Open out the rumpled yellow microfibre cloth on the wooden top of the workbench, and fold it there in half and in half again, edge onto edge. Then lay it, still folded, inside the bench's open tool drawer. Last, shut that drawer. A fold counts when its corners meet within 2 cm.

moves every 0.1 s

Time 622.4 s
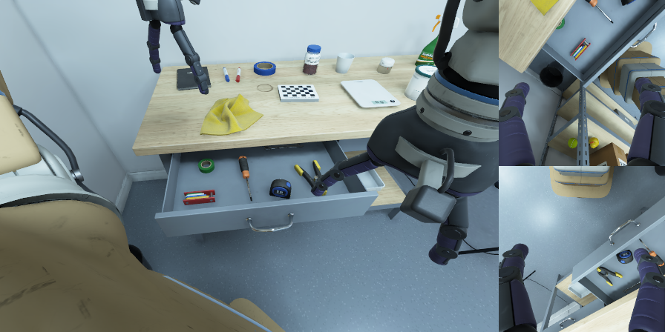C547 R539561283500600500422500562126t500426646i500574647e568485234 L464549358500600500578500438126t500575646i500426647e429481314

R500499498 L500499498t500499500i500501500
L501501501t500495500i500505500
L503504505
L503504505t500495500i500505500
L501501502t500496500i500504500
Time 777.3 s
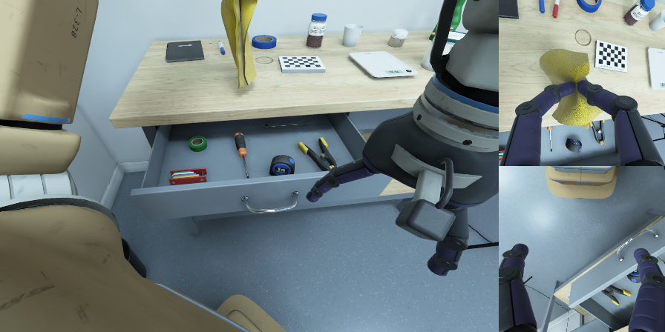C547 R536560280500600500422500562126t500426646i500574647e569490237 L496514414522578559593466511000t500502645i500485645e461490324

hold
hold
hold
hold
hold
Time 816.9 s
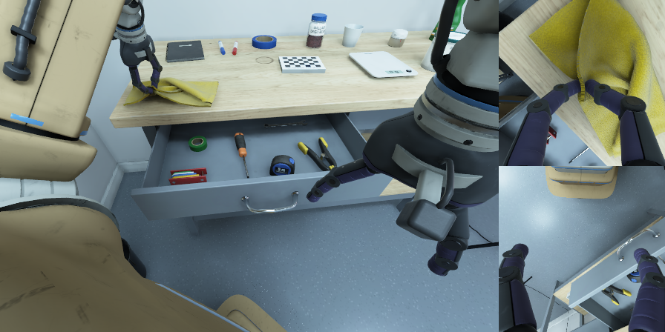C547 R537560280500600500422500562126t500426646i500574647e570490237 L430574394486596526547484587001t500511646i500493648e466495327

hold
Li500521489
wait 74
Lt500501500i500495499
hold
hold
hold
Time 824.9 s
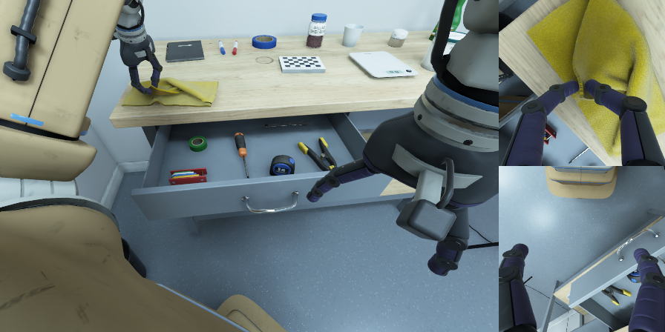C547 R537560280500600500422500562126t500426646i500574647e570490237 L430574395486596526547484587006t500512646i500489646e466495327

hold
hold
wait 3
L501500499
L501502500
L501503500
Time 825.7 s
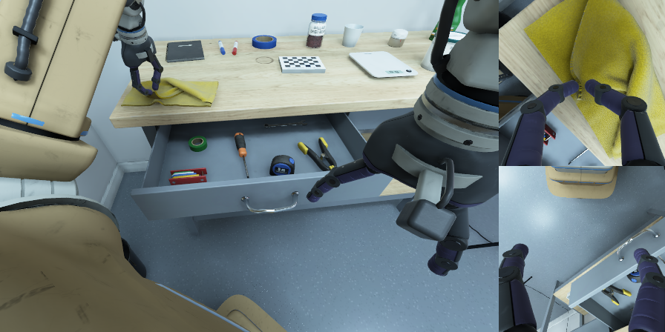C547 R537560280500600500422500562126t500426646i500574647e570490237 L430575395487596526547484587007t500512646i500488647e466496327

L500503500
hold
hold
hold
L501498498t500491497i500509496
hold
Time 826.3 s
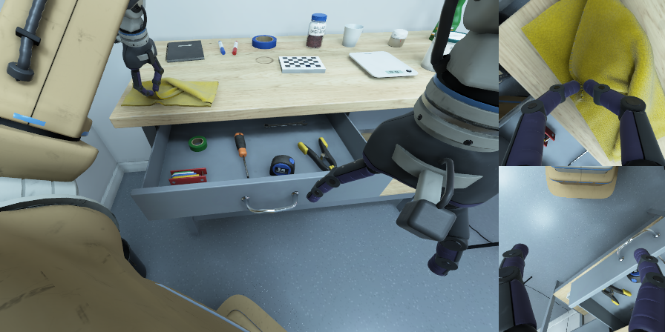C547 R537560280500600500422500562126t500426646i500574647e570490237 L430576395486596526547484587000t500508645i500492645e466497328

hold
hold
Li500504499
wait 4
L500494498497500502500t500516502i500486502
L500489498494500504500
L500489498494500503500t500513501
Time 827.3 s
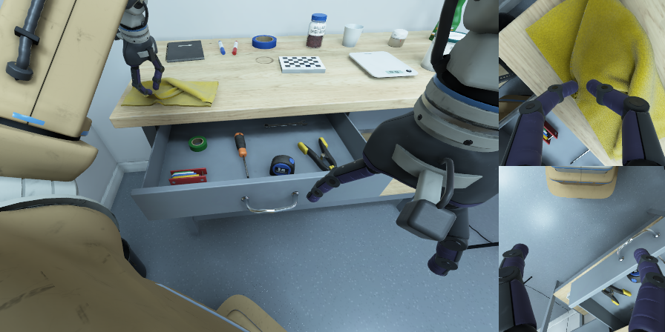C547 R537560280500600500422500562126t500426646i500574647e570490237 L430574395484596521548489587016t500517646i500485646e466497328

L500492498495500502500
L500495498
hold
L500498498500500501500
hold
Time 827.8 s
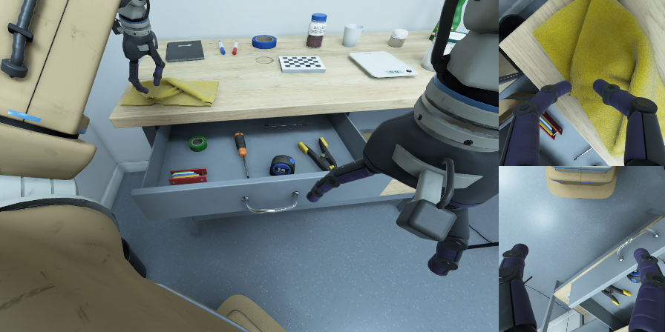C547 R537560280500600500422500562126t500426646i500574647e570490237 L430572395481597517548494588026t500522646i500479647e464497329

L500499498501500500500t500503500i500497500
L500499497504501497500
L499500497507503495500
L498501496510504494500
L498502495512504493500
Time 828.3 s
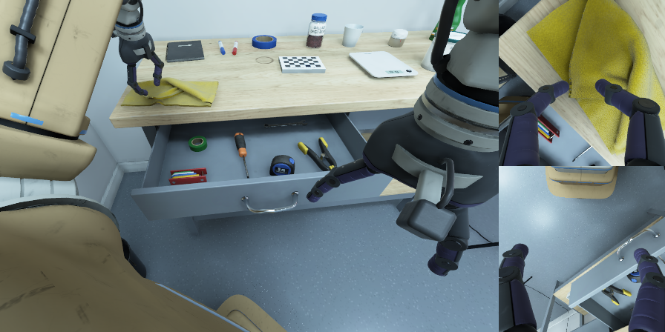C547 R537560280500600500422500562126t500426646i500574647e570490237 L430573394488596526550483585032t500525646i500476647e466495327

L499503496512504493500
L499504497510503495500
L499506498506502497500
L500507499503501498500
L501508499
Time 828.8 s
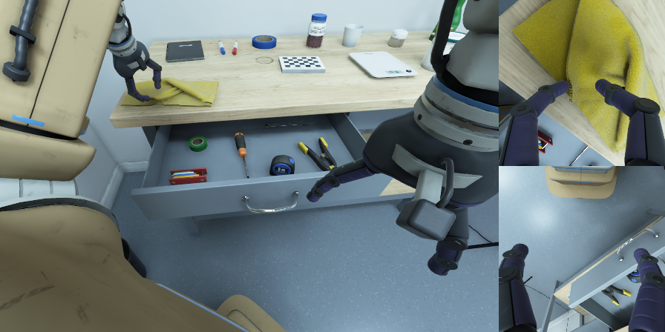C547 R537560280500600500422500562126t500426646i500574647e570490237 L430577394498591541552466578032t500525646i500476647e466494326

L501508499
L501505499
hold
L500498498
hold
hold
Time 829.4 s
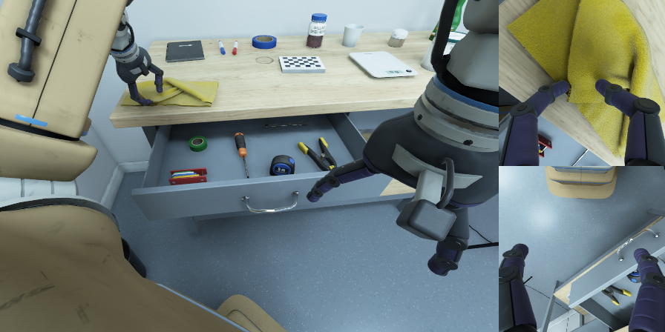C547 R537560280500600500422500562126t500426646i500574647e570490237 L430580394498591541552466578032t500525646i500476647e466496327

L501499499497500503500
L501500500493500505500
L502500501490500506500
L501501501488500508500
L501501501489500508500
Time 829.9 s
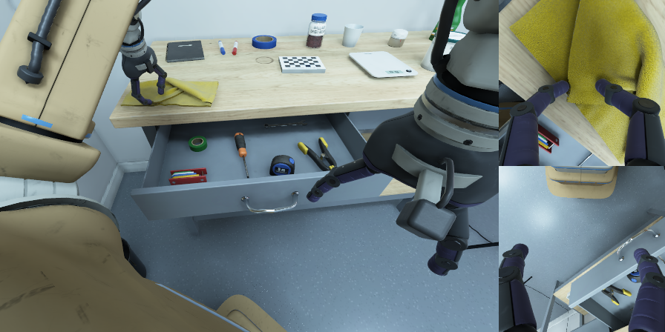C547 R537560280500600500422500562126t500426646i500574647e570490237 L430581395489596528554482582032t500525646i500476647e467499330

L501500500491500507500
L501499499493500505500
L501499499495500503500
hold
hold
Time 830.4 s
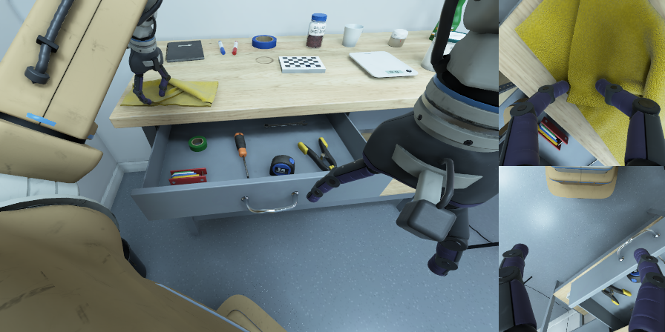C547 R537560280500600500422500562126t500426646i500574647e570490237 L430581395481597516555497583032t500525646i500476647e466502332

hold
hold
L500499499
L500500499
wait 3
Lt500495500i500506500
hold
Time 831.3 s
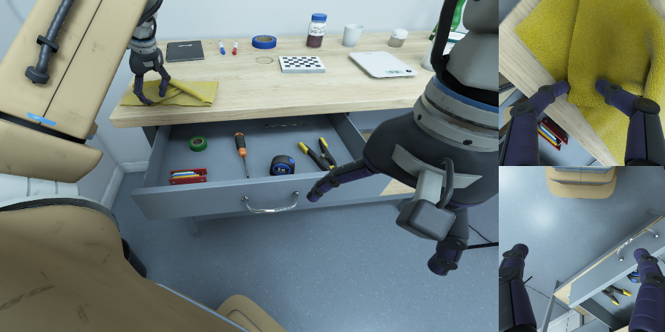C547 R537560280500600500422500562126t500426646i500574647e570490237 L430582395482597516555496583030t500524646i500477647e466502332

Lt500495500i500506500
L500500498t500495500i500506500
Lt500495500i500506500
L500499498t500495500i500506500
Lt500494500i500506500
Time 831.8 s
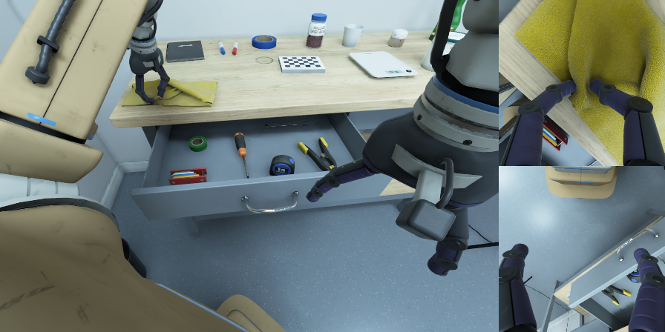C547 R537560280500600500422500562126t500426646i500574647e569490237 L430582395482597517555496583014t500517646i500486647e466502332

Lt500494500i500506500
Lt500494499i500506499
Lt500494499i500507499
Lt500498499i500507499
Li500507499
Lt500494498i500510496
Lt500483493i500523487
Lt500474487i500535477
L500499498t500472484i500538473
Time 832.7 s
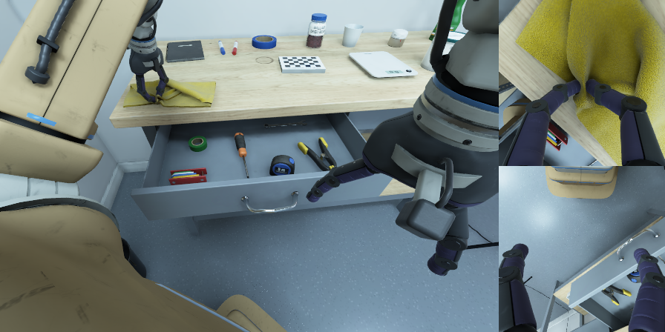C547 R537560280500600500422500562126t500426646i500574647e569490237 L430582395482597517555496583001t500511646i500493647e466502332

hold
hold
L500493498
L500487498
L500485498
L500487499
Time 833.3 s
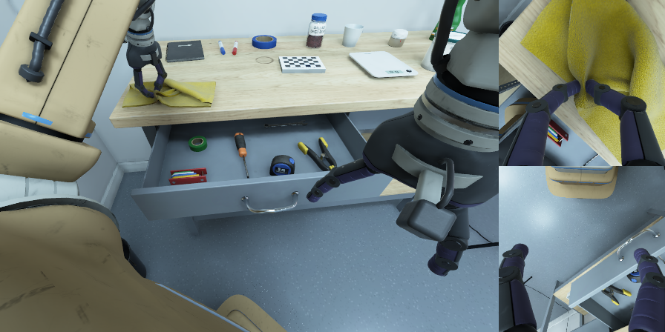C547 R537560280500600500422500562126t500426646i500574647e570490237 L430577395482597517555496583001t500511646i500493647e466500331

L500492499
L500496498
hold
hold
hold
L500493498
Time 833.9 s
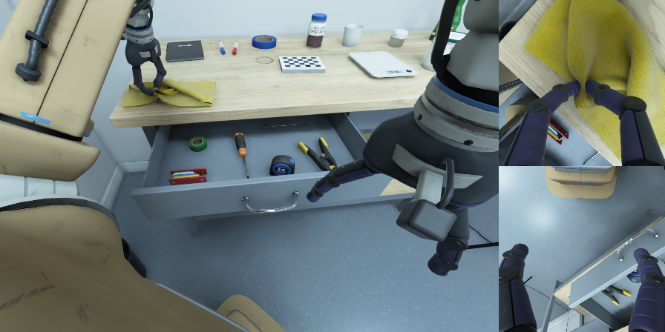C547 R537560280500600500422500562126t500426646i500574647e570490237 L430576395482597516555497583001t500511646i500493647e465499331

L500488498
L500490498
hold
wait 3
Lt500493497i500519489
Lt500503500i500496499
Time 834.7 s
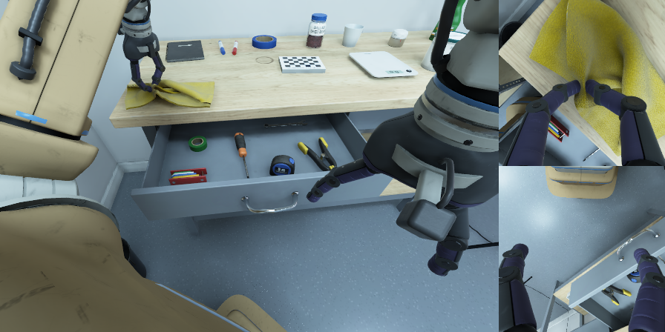C547 R537560280500600500422500562126t500426646i500574647e570490237 L430573395482597516555496583002t500511646i500493647e464498330

hold
Li500496500
hold
hold
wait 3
Lt500489497i500509496
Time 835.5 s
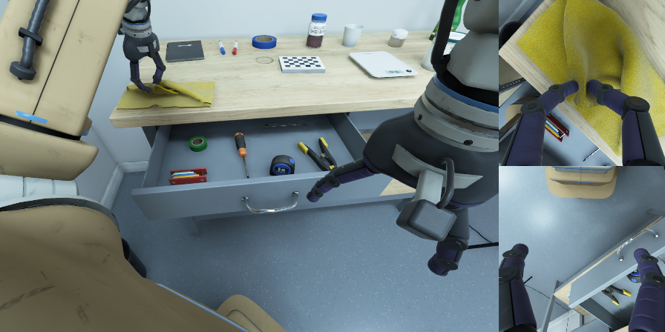C547 R537560280500600500422500562126t500426646i500574647e570490237 L430573395482597516555496583009t500514646i500489647e464498330

hold
hold
Lt500494498
Li500508497
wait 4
Lt500492497i500512495
Lt500483491i500526486
Lt500476486i500536477
hold
Lt500476486
hold
L500498499500501500500
L497496499500505500500
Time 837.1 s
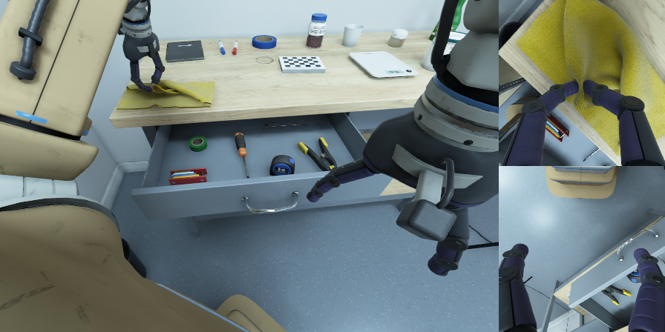C547 R537560280500600500422500562126t500426646i500574647e570490237 L430573395482597516556497583001t500508645i500490646e464498330

L493493499499509501500
L491491500499512501500
L489490501499515501500
L488489502499517500500
L489489503500518500500
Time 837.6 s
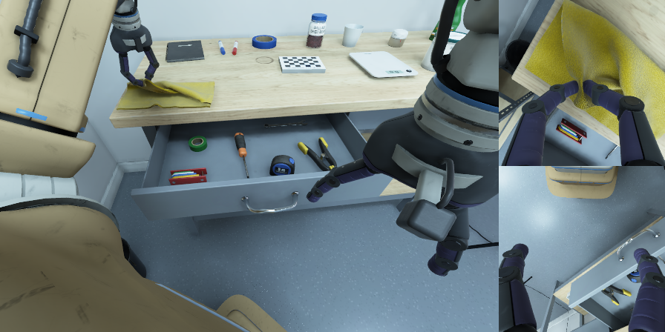C547 R537560280500600500422500562126t500426646i500574647e570490237 L425569396485597519574499567001t500508645i500491646e459497331

L490489506500518501500
L492490508500518501500
L495491512501518501500
L498491516502518501500
L500493520501518500500
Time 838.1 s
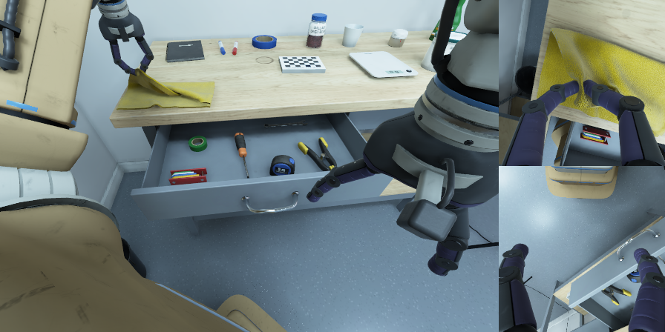C547 R537560280500600500422500562126t500426646i500574647e570490237 L422565403490597524593500538001t500508645i500491646e449499333

L501496522501517500500
L501501522502515500500
L502505520502513500500
L501508518502510500500
L500511516502507500500
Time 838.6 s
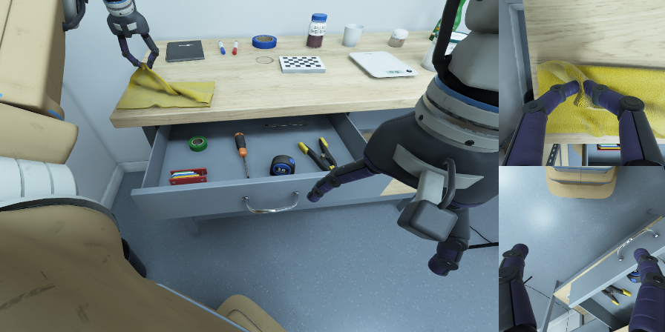C547 R537560280500600500422500562126t500426646i500574647e570490237 L423567416496596526599500512000t500508645i500491645e432510338

L500512513501506500500
L500511510501504500500
L500506505501502500500
hold
hold
